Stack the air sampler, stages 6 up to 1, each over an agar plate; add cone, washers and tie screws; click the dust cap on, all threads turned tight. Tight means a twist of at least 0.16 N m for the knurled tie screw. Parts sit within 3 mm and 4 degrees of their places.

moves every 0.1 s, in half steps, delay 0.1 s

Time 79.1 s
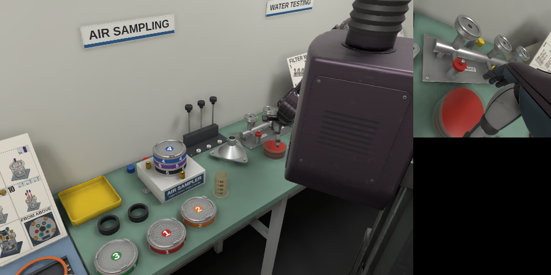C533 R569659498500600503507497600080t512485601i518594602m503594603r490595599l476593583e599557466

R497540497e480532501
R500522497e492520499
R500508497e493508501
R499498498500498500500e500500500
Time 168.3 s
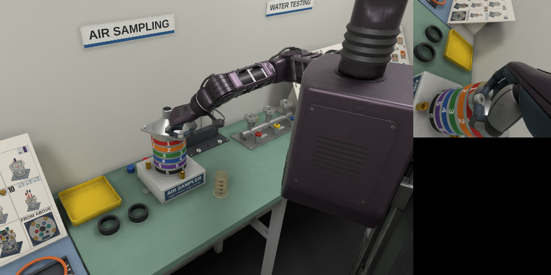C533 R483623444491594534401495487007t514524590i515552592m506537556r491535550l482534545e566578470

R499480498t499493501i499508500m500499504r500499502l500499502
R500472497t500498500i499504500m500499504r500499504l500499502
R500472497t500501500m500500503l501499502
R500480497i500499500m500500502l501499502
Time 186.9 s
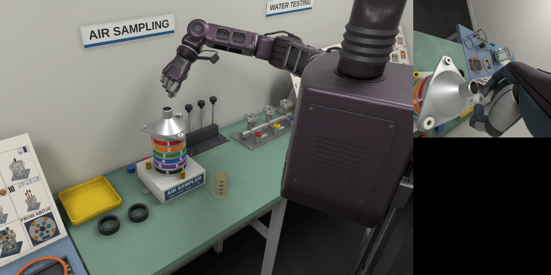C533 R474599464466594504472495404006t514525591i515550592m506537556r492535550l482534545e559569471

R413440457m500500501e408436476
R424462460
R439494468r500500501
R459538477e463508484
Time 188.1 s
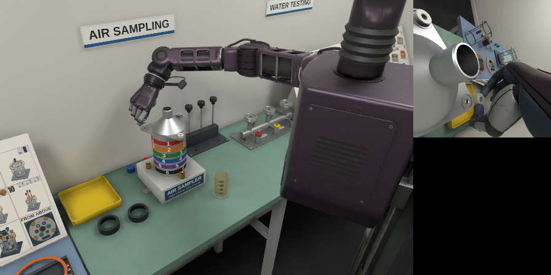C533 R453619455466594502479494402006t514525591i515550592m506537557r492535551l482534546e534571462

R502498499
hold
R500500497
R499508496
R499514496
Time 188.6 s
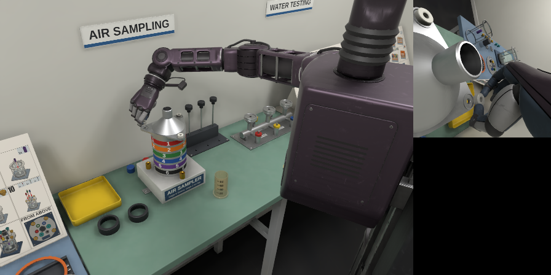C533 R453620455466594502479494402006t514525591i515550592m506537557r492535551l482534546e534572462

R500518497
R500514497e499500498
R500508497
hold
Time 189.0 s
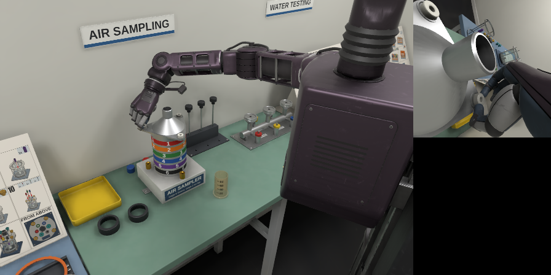C533 R453623455466594502478494402006t514525590i515550592m506537557r492535551l482534546e534573461

hold
R500502497t500501500i500498499
Ri500499500
Rt500499500i500501500
R502498499t500496501i500503500
R502490499t499494501i499505500
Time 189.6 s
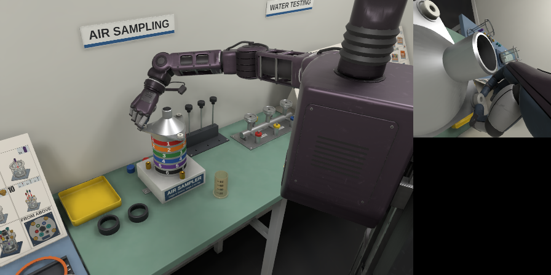C533 R453623455466594502478495402006t514525590i515551592m506537557r492535551l482534546e534573461

R500480497t500493500i499509500m500500503r500500502l500500501
R500472497t500497500i499506500m500500504r500499503l500500502
R502470496t501500500m500500504l500500502
R502478496r500499502
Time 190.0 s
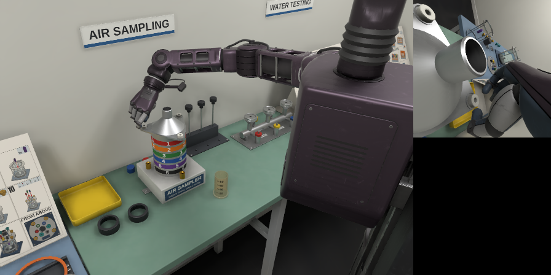C533 R453620455466594502479495402017t513518591i514559592m506537559r492534552l482534547e534571462

Rt500501500m499500502r500500502l500500501
Ri500499500l500500501
Rm500500501l500500501
Rl501499502
hold
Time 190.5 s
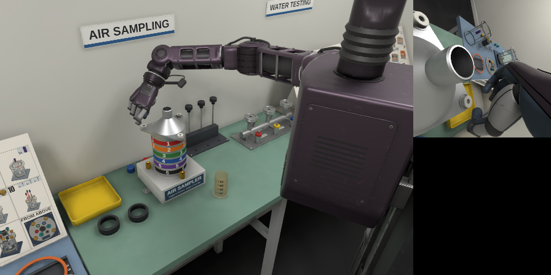C533 R453617455466594502479495402015t514520591i514558592m505537562r492534555l482533550e534570462

hold
R503500497
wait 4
Rt500498503i500504505m500500504
Rt501491510i501513511m499504519
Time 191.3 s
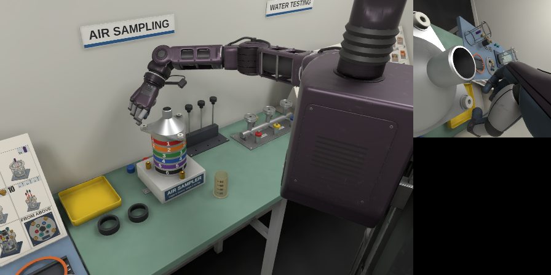C533 R454618455466594502479495402015t514520591i514558592m505537562r492534555l482533550e535570462

Rt501479513i502523512m498524537
Rt501474508i505522507m498544536
Rt499480503i505516501m499544522
Rt498490500m502531506
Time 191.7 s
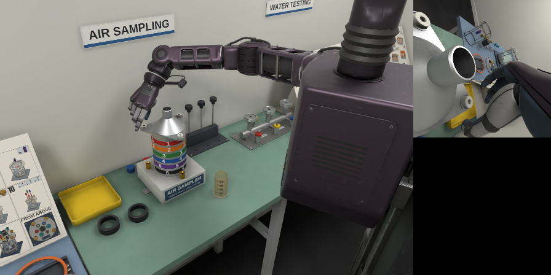C533 R454618455466594502479495402056t515501604i516581605m503557599r492534555l482533550e535570462

Rt498496499m502515500
hold
Ri501501500
Rt500501500i501500500m500498500
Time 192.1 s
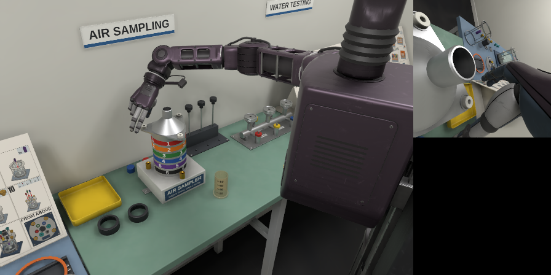C533 R454618455466594502479495402080t513490603i519588604m505589605r492534555l482533550e535570462

R502486499500502500500t500517501i500485501m500487500
R502466499502506499500i500485501
R507452508502510499500t500515501i500488500m500488500
R516452518502512499500t500513500i500489500m500488500
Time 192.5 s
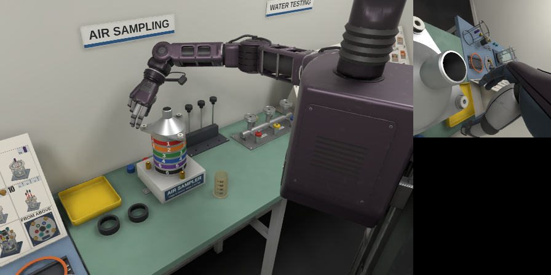C533 R454614455466594503476495403059t513504604i520575605m505578605r492534555l482533550e535569463

R526464536503514500500t500507500i500489500m500488500
R533480551502516499500t500506500i500499500m500499500
R544498570502518499500t500512499i500497500m500498500r500500499l500500499e543490519
R556514589502524499500t500502500i500498500m500498500r499500500l500500499
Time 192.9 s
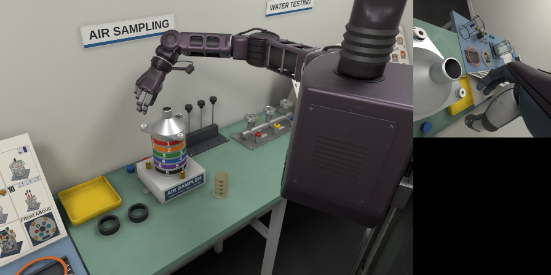C533 R459608463468594508466496406041t513514604i520567605m505568605r492534555l482533550e541565466

R566524604503528497500t501508499i499492499m500492499r500500498l500500499
R571530613502530496500t500499500i500498500m500499500r500500501l500500501
R572532617502530496500t500496500m500499500r500500501l500500501
R573532619503530497500e531506505
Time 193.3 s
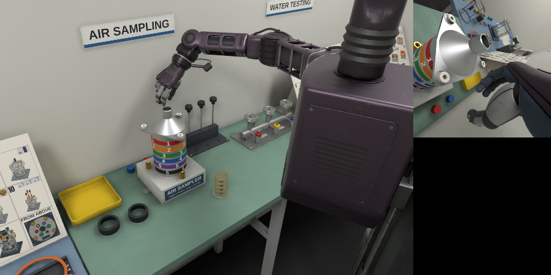C533 R472613485471595514449498414030t513520604i520562605m505564605r492534555l482533550e551566469

R569532607503528497500
R560534594503526497500
R543538566502520496500
R524536537502514499500
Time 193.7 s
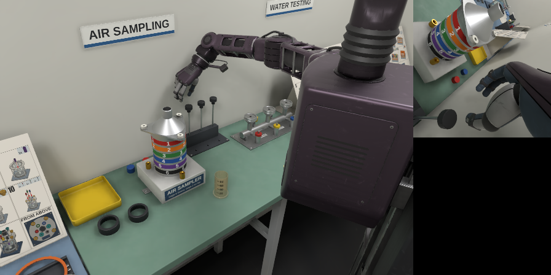C533 R485620506476595520434499425036t513515604i520563605m505564605r492534556l482533550e554568470

R508528512502506499500
hold
hold
hold
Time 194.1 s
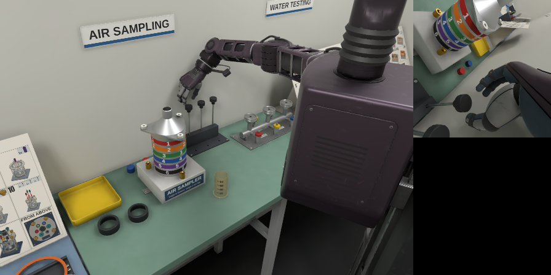C533 R486625509478595521431500427036t513515604i520563605m505564605r492534556l482533550e552571469

hold
R502500496
R502516496
R500532494
R500538494
R500532494500502500500
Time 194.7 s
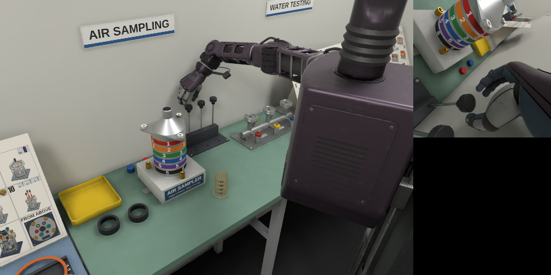C533 R487628509478595522431500427036t513515604i520563605m505564605r492534556l482533550e552573469

R500516497
hold
hold
R502498496t500505500i500495500m500496500
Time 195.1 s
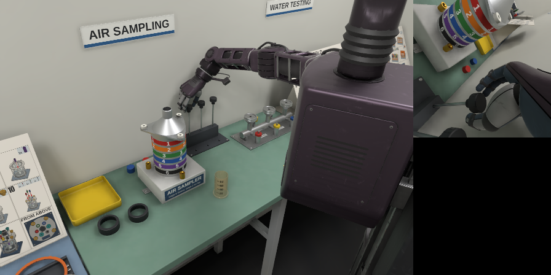C533 R486632509478595522431500428036t513515604i520563605m505564605r492534556l482533550e550575468

hold
Ri500494500m500496500
Rt500503500i500494500m500496500
Rt500503500i500494500m500496500
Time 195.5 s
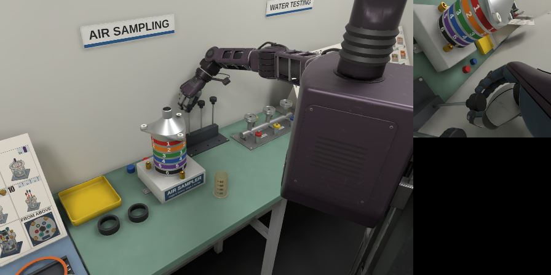C533 R487632509478595522431500428027t513519604i520559606m505560605r492534556l482533550e551575468

Rt500498500i500499499m500496500
Ri500500499m500496500
Rt500499500m500496500
Rm500495500
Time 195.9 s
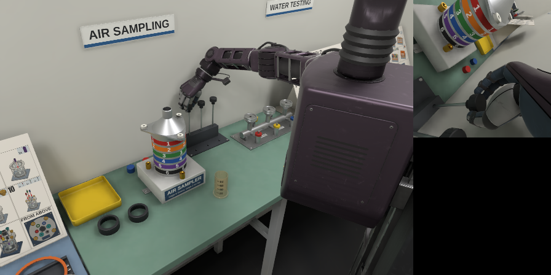C533 R486632509478595522431500428025t513518604i520556605m505556605r492534556l482533550e551575468

Rt500504500m500499500
Rt501511498i499497499m500498498r500500498l500500498
Rt501514497i499495499m500497498l501500498
Rt500511497m500494497r500500497
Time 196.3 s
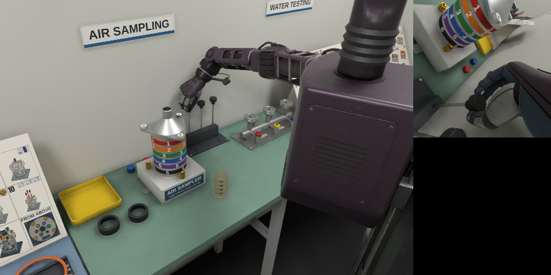C533 R486632509478595522431500428023t513519604i520556605m505554605r492534555l482533550e551575468

Rt500513497i499493499m500492497l501500498
Rm500491497r500500498
Rr500500498l500500498
Rm500492497r500500498l500500498
hold
R500490497t501514496m500493497r500500498l500500498
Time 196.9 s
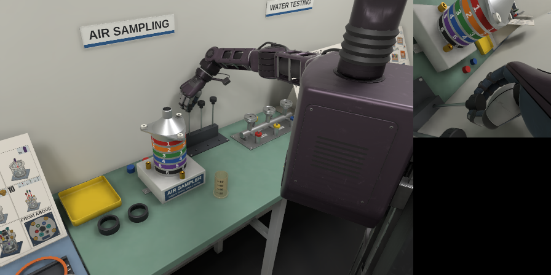C533 R486632509478595522431500428021t513520604i520555605m505554605r492534551l482533546e551575468

R500474497
R500446497
R502418496t500514497r500501498l500501499
R505402490500502500500t500515496m499492497e539448514
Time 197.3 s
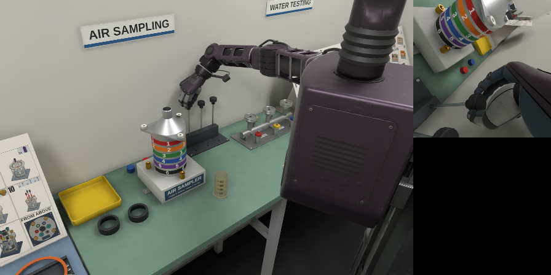C533 R486628509478595522431500428021t513520604i520555605m505554605r492533549l482533544e552573469

R508400482500506500500t500517496i499492498m499491497
R513410465498510501500t501519494i499491497m500490496r500501499l500501499
R519420449498510501500t501520494
R528428431498512501500
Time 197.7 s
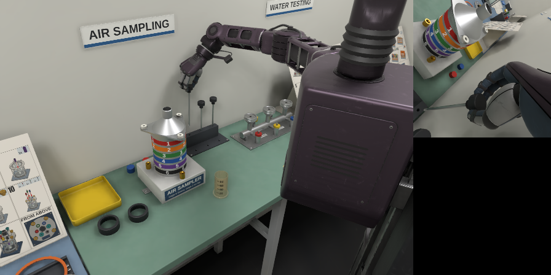C533 R487610506479595522428500430021t513521604i520554605m505554605r492535548l482534543e562563472

R535434415500512500500r500501499
R537440402498512501500
R535442396498512501500
R526442396497512500500
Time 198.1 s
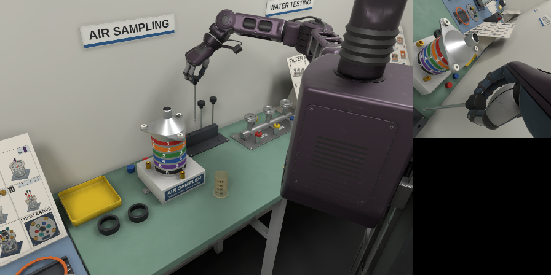C533 R494597491480595524423500437021t513521604i520554605m506554605r492536547l482535543e579558472

R514442396497512500500
R495444399497512500500
R478444400499512498500e483476502
R464444399499512498500
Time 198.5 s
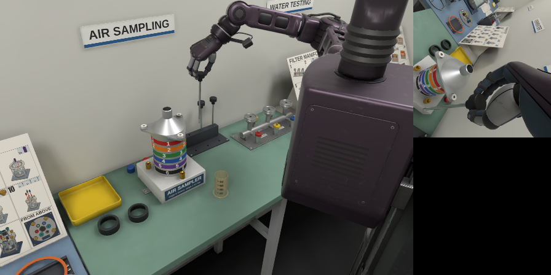C533 R497585471482595525417499444021t513521604i520554605m506554605r492536547l482535543e587556470

R455442399498512501500
R452448401498512501500
R455454407498512501500
R463472423497510500500
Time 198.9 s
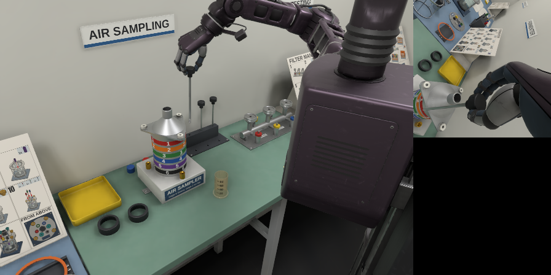C533 R489575453484595526413499451020t513521604i520554605m506554605r492536547l482535543e577550471

R477498449497508500500
R489510475
R498510491
hold
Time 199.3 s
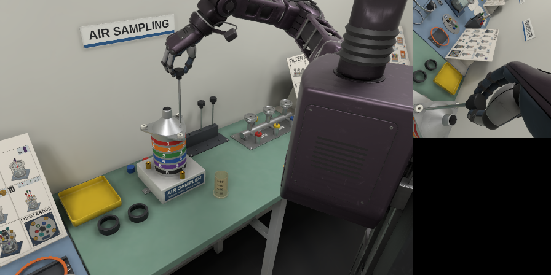C533 R484573442486595526410499456020t513521604i520554605m506554605r492536547l482535543e567547471

Rt502513497i499495499m499492497
hold
hold
R500498497t500514497i499494498
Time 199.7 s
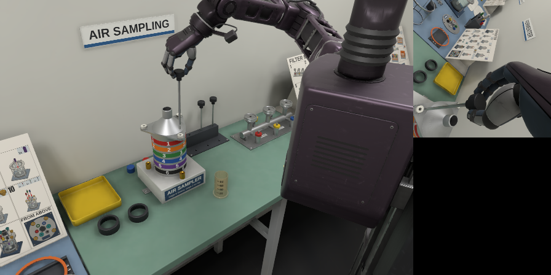C533 R484573442486595526410498456021t514520604i520555605m505554605r492536547l482535543e567548471

R500502497
R499508498500500497500
R496512498499500496500
R494514500496500495500
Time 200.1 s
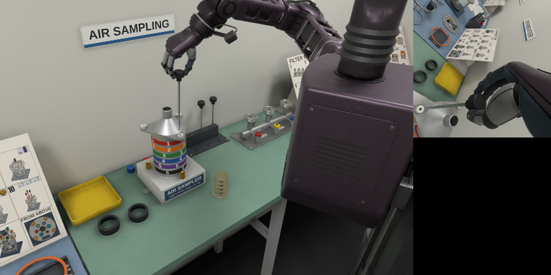C533 R484574442486596526410499456021t513520605i520555605m505554605r492536547l482535543e567548471

R494514500497500497500
R499512498
R500512497
R500512497
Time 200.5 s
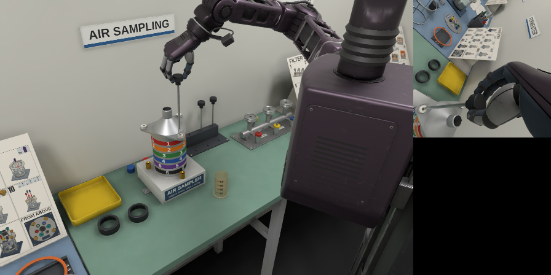C533 R483577442488596524410500456021t513520605i520555605m505554605r492536547l482535543e566549471

R500508497
hold
hold
hold
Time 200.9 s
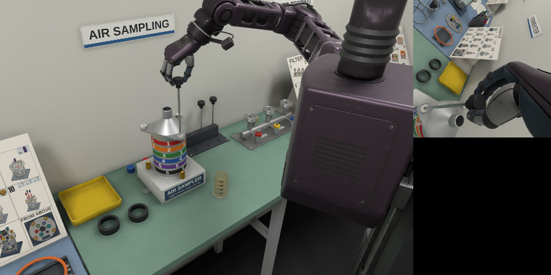C533 R483579442488596524410500456021t513520605i520555605m505554605r492536547l482535543e567549472

hold
R500508497
R500516497
R500520497
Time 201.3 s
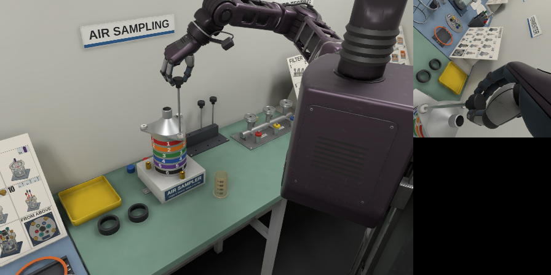C533 R483579442488596524410500456021t513520605i520555605m505554605r492536547l482535543e567550472

R500522497
R500536497
R500552497
R500568497
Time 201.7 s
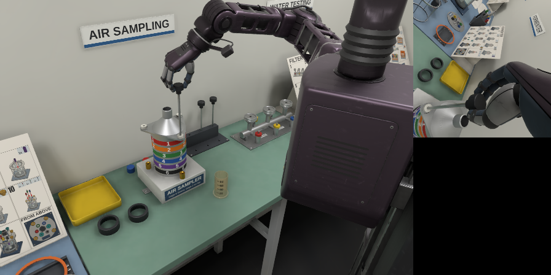C533 R483584442488596525410500456021t513520605i520555605m505554605r492536547l482535543e567552472

R502576499e510526502
R502582499e506524500
R500580497t499514496m500493497
R500570497
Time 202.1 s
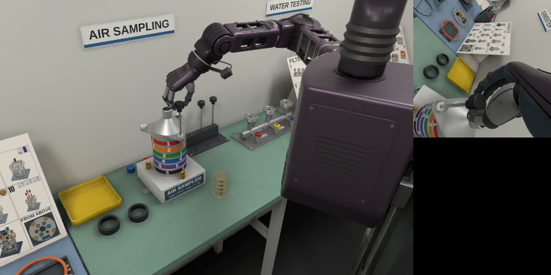C533 R483599442488596524410500456021t513520605i520555605m505554605r492536547l482535543e568557472

R500556497i500495498
R500534497
hold
R500500497t501513497i499495499
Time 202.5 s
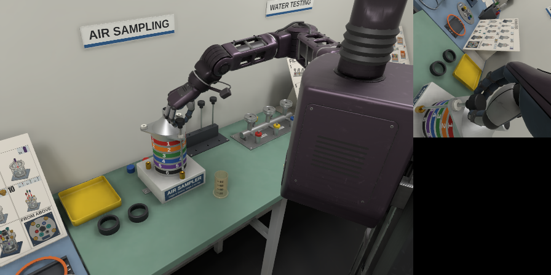C533 R483610442488596524410500456021t512520604i520555605m505554605r492536547l482535543e568561472

hold
hold
R502500496504500502500
R503504495507500505500
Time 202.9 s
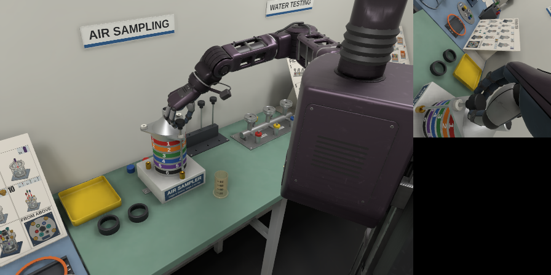C533 R483610442488596524410500456021t512520604i520555605m505554605r492536547l482535543e568561472

R503512495
R502516496
R500518497
R499516498
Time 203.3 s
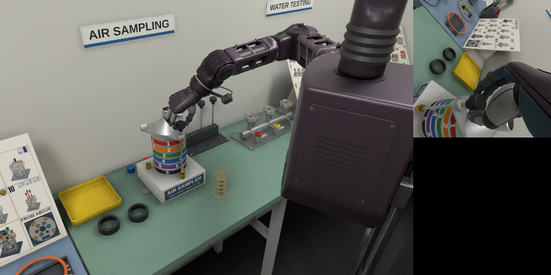C533 R484612442486595527410500456021t512520604i520555605m505554605r492536547l482535543e569563472

R499510498
hold
Rt502515496i499494498m499492496
Rt502517495i499493498m499490496
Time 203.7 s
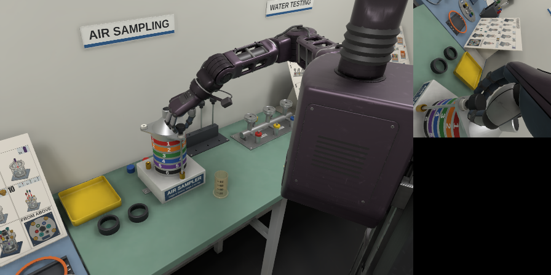C533 R484614442486595527410500456021t512520604i520554605m505554605r492536547l482535543e568563472

Rt502519495i499492498
Rt501510498i499496499m500495498
Rt500499500i500501500m501500500
Rt500498500i500502500m501502500
Rt500496500i500504500m500504500
Rt500496500i500505500m500505500
hold
Rt500499500i500503500m500504500r500500503l500500502
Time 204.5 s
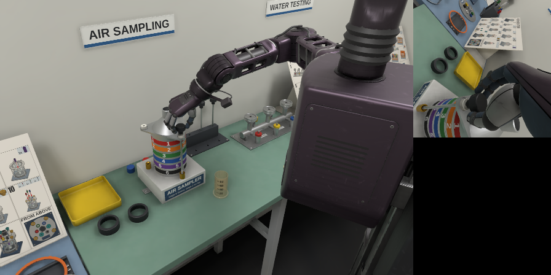C533 R484615442486595527410500456029t512517604i520558605m505558605r492536547l482535543e568564472

Rr500499503l500499503
R502500499498482494500t501501500r500498506l501498505
R501500502493450482500r500499504l500499503
R500498503492424472500r500500503l500500503
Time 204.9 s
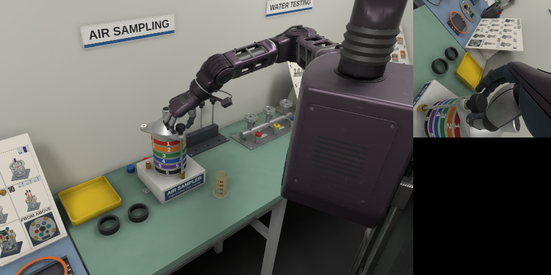C533 R484615442487596526412501452033t512516604i520561605m505562605r492535550l482534546e568563472

R496494501491410468500i500501500r500500502l500500501
R496494495495404467500l500500501
R496494493500400466500r500500502l500500501e403492483
R499496493504414470500e409478480
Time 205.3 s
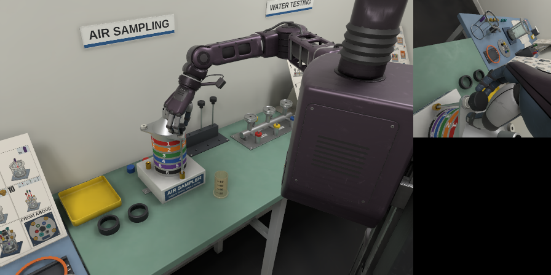C533 R484615443495599516452512413033t513516604i520562605m505562605r492534554l482533548e559561471

R499496496504448483500r500500501l501500501
hold
R504500499502498499500
hold
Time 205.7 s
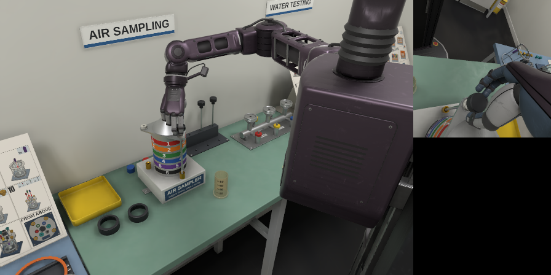C533 R483614442502599517492517402033t513516604i520562605m505562605r492534555l482533549e546558468

Rt500503500i500497500m500497500
Rt500505500i500496500m500495500
Ri500496500
Rt500504500i500496500m500497500
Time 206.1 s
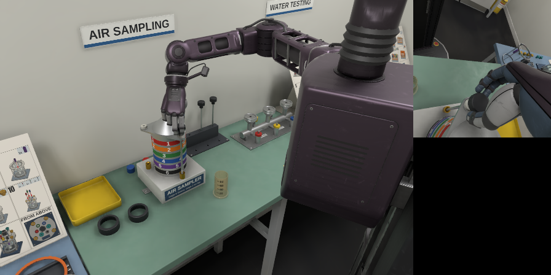C533 R484614442502599517491517402028t513519604i520560605m505560605r492534555l482533550e546558468

Rt500504499i499499500m500499499
Rt501512497i499496499m500495498r500500498l500500499
Rt501519494i499493498m500491496l500500498
R500498494500508500500i499492498r500500497
R499498496500520500500t501514496i499494499m500492498l500500498
R499498496503556500500m500493498r500500498l500500498
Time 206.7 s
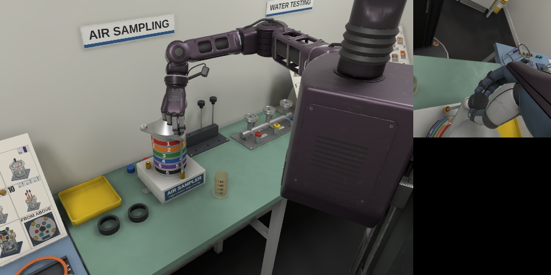C533 R484614442502599517490517402022t513522604i520557605m505557604r492534553l482533548e547558468

R497498497503596500500t501517496i499494499m500492498r500500498e546476511
R496498498501620502500t501516496r499500498l501501498
R497500500500626503500t501517495i499493498r499500498
R496500501498624501500t501515495i499494498m500493497r500500498l500501498
